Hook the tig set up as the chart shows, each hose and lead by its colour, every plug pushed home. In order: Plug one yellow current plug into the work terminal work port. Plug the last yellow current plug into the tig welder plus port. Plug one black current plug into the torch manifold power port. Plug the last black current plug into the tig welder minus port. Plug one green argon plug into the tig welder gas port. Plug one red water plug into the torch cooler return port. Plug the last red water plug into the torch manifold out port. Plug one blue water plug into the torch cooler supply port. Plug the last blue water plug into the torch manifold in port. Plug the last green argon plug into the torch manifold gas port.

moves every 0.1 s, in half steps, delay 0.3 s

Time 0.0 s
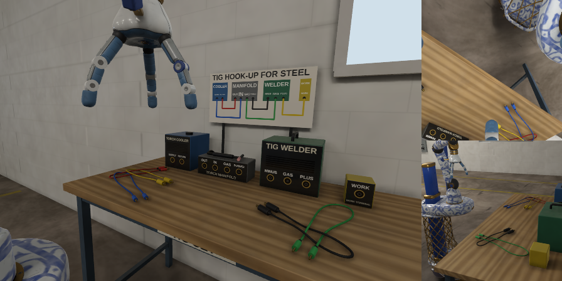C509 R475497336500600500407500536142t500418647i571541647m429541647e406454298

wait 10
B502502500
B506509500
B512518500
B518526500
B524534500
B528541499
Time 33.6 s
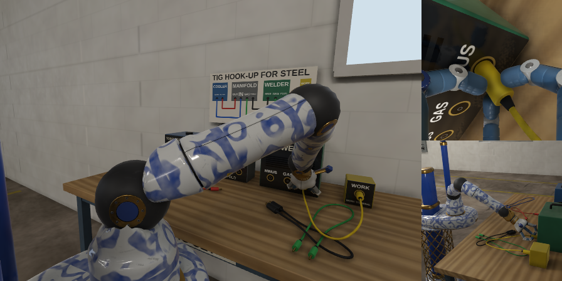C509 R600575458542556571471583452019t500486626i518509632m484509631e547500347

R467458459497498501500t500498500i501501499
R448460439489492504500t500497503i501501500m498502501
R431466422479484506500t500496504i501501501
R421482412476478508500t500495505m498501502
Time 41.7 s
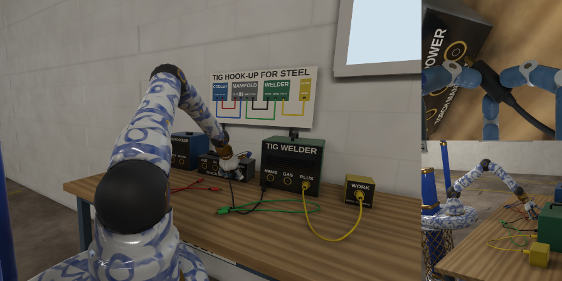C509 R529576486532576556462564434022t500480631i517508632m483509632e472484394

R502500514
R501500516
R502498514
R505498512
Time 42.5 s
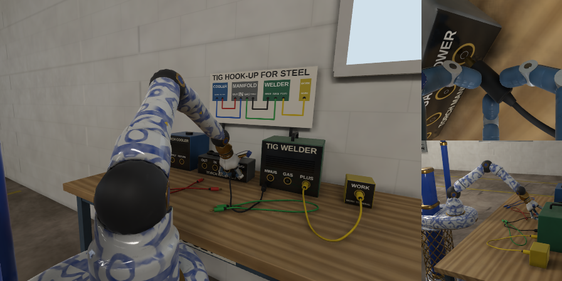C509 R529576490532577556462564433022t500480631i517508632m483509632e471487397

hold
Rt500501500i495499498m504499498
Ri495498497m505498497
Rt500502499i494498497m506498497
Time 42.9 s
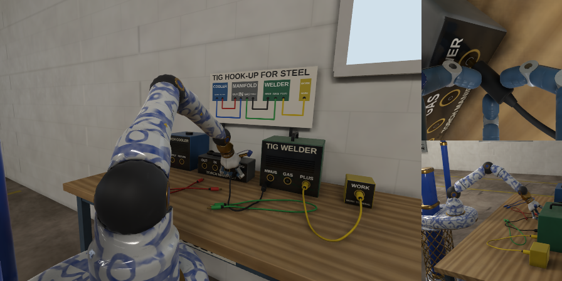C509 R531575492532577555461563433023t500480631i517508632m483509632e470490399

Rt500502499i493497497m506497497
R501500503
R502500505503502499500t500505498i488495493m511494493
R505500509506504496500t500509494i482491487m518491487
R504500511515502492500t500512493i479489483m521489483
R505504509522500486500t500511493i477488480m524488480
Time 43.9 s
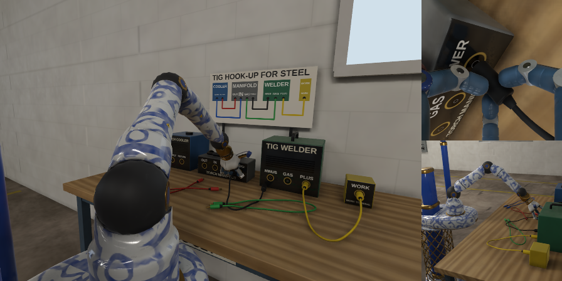C509 R531576494537570562464572440016t500488625i517507632m483508632e474488397

R508498520508498497500i474491479
R509500518
Rt500502502i474492478m524488478
hold
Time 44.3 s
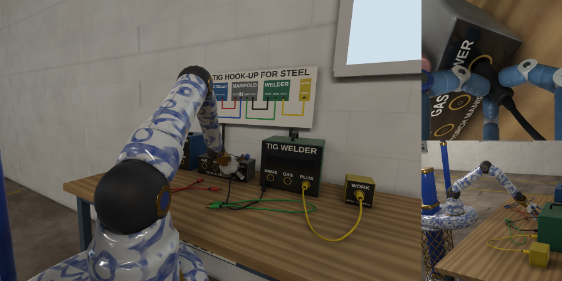C509 R532575495542557571471582451016t500489625i517506632m484508632e490485393

Rt500505498i476490481m522488481
R505500509t500504498i480491485m519490485
R502500505t500502499i492496495m508496495
R501500503t500499500i499500500m500500501
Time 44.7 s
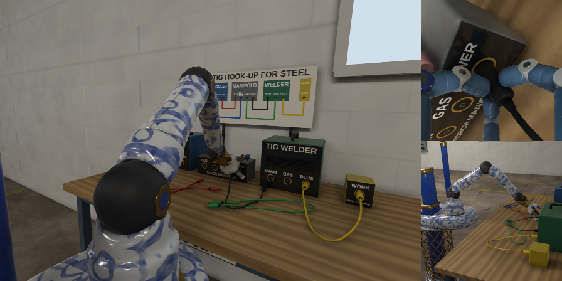C509 R533575496542556571471583452016t500489625i517507632m484509632e491486393

R499498502i501501500m499501500
R500494500t500497501i501501500m498501500
R496486494t500497501i502501500m498502500
R496476485t500494502i504503500m496503500
R499462470499500502500t500492504i503504500
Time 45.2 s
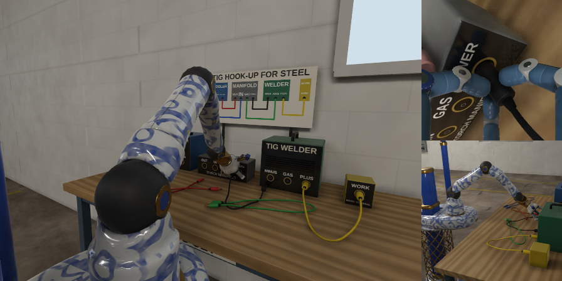C509 R533574496542556571471583453017t500489625i518507632m483509632e492485393

R510454456496498503500t500491505i502504500
R540456437487490505500t500493504
R572470422476482508500t500495503
R596498422471478513500i500501500
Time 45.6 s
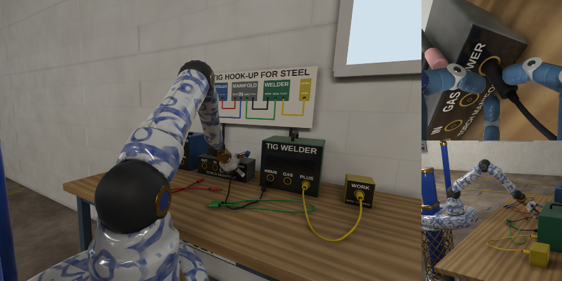C509 R532570493542556571471583452026t500483627i521509632m480512632e491481389

R602524432471478515500
R594544450475478515500
R575552470480480513500
R551550487488488507500
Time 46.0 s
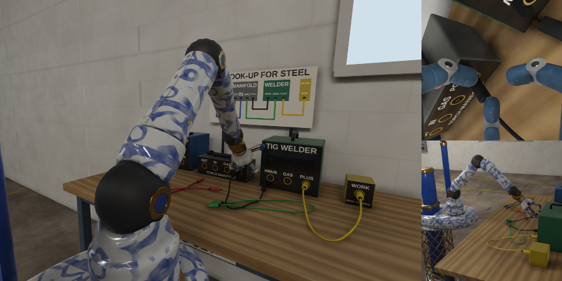C509 R545564478532567567473574439033t500476632i522512632m479512632e499473378

R525544499
R510528503
hold
R500500500
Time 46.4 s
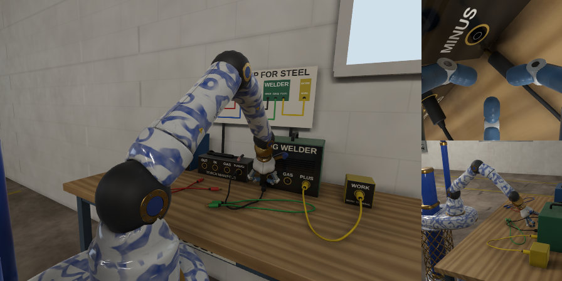C509 R560574471518579559477562425033t500475632i521512632m479512632e512480378

hold
hold
hold
hold
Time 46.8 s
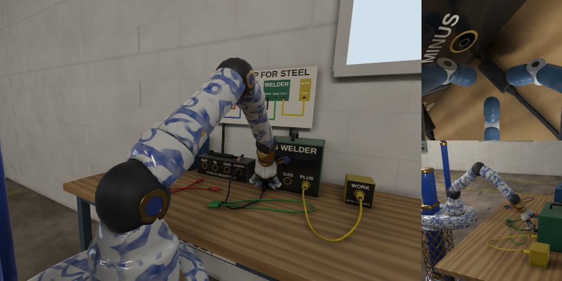C509 R562578472518579559477562425033t500475632i521512632m479512632e514483379

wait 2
R496512509500498500500
R494522517
R496530513500498500500
R499526506
R500524500
R500520500
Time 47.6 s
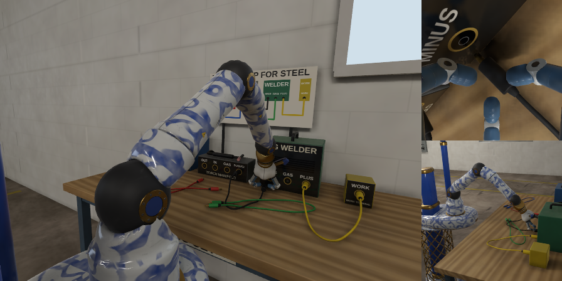C509 R561580473518579559477562425033t500475632i521512632m479512632e515485380

hold
R501506498
hold
Ri501502501
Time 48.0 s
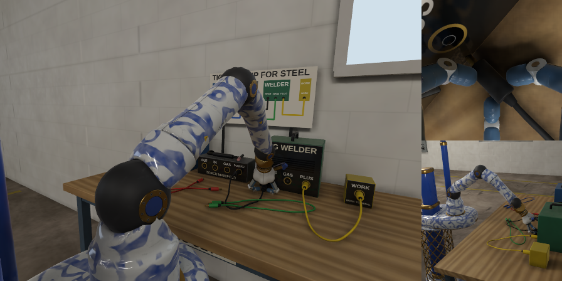C509 R561585474518579559478562425033t500475632i521512632m479512632e517488381

R500504500t500503500i498501501m502500500
Rt500505501i496499501m504499501
Rt500500501
Rt500499500i496498500m504498500
Ri495498500m505497500
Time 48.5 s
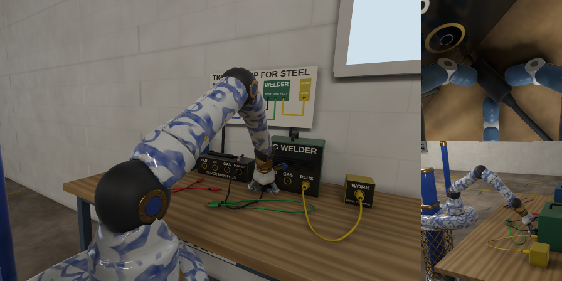C509 R561586474518579559478562424032t500476632i521511632m479511632e517488381

Rt500501499i499500499m501499499
Rt500503499i496499498m503499498
Rt500505498i494498496m505498496
Rt500505498
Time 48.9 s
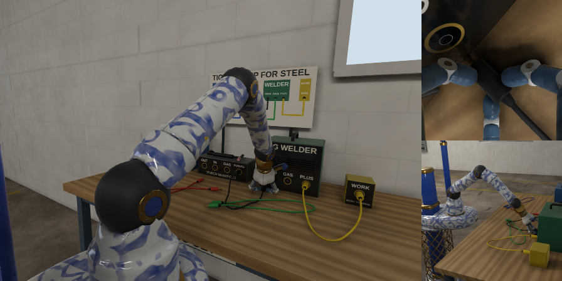C509 R561586474518579559478562425027t500475632i518509633m483509633e517488381

Rm506497497
Rt500504499
Ri493497497
Rt500504500i492497496m506497497
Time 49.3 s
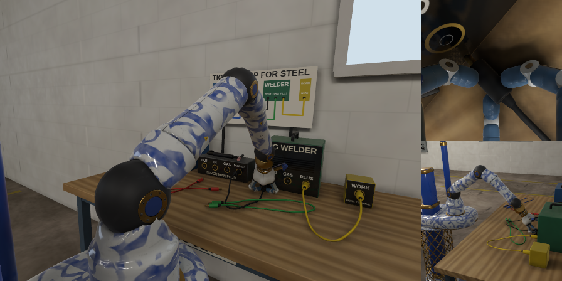C509 R561586474518578559478562425025t500477631i517509632m483509632e517488381

hold
R496500494
R493494488
R488486479m507498496
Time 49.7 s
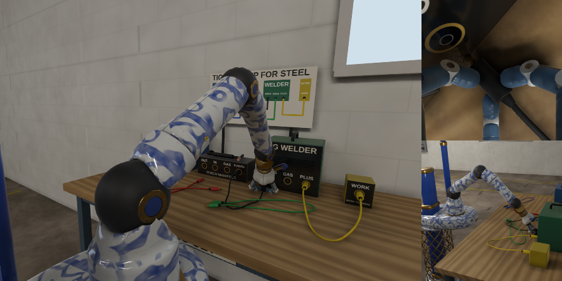C509 R561586474518578560478562425023t500478631i517509632m484509632e517488381

R484476470
R476462457t500501500m508499496
R473452447500504500500
R476446444505518498500
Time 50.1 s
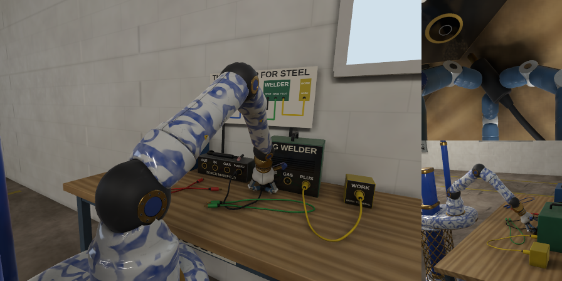C509 R559584471518578559478562425021t500481631i516508632m483508632e517485379

R490452453509530495500i492498495m508499496
R513480495509530495500
R535510537506524496500
R535522551
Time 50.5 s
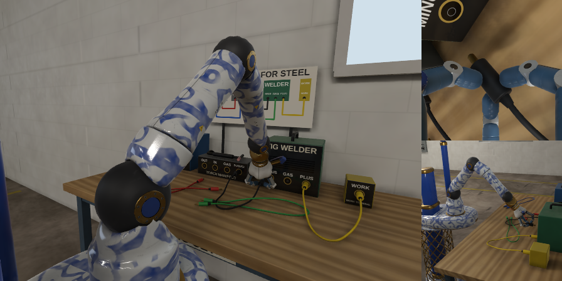C509 R555574460524576560472565429021t500481631i517508632m484508632e513474370

R524514541503504499500
R514506520
R505502507m509499495
Ri491498495
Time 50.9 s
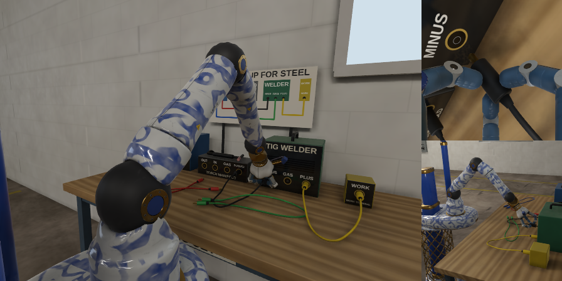C509 R561575466533574559464568436021t500481631i516508632m484508632e509475375

R500498500
Rt500499500
Ri491499495
Rm509500495
